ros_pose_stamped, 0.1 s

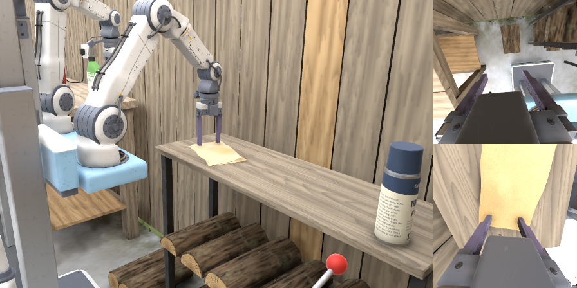R 701 -109 20, -1 0 -100, -97 23 1, 60. L 570 339 184, 0 0 -100, 0 -100 0, 80. Camera -115 -1121 421, 61 73 -30, 77 -64 1
right_pose: {position: {x: 0.7006, y: -0.1089, z: 0.0203}, orientation: {x: 0.619, y: -0.786, z: -0.002, w: 0.005}}
right_gripper: {position: 0.0597}
left_pose: {position: {x: 0.5704, y: 0.3390, z: 0.1837}, orientation: {x: 1.000, y: 0.000, z: 0.000, w: 0.000}}
left_gripper: {position: 0.0800}

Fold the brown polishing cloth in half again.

right_pose: {position: {x: 0.7007, y: -0.1099, z: 0.0347}, orientation: {x: 0.683, y: -0.730, z: -0.003, w: 0.003}}
left_pose: {position: {x: 0.5704, y: 0.3389, z: 0.1838}, orientation: {x: 1.000, y: 0.000, z: 0.000, w: 0.000}}
